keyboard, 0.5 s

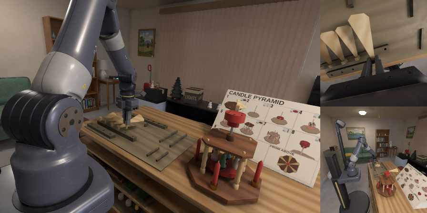R -141 316 728, -1 100 -1, 79 0 -62, 11. Base. Camera 1287, 2 30 95, 100 -7 0

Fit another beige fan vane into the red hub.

> d69 r51 s45 e16 x2
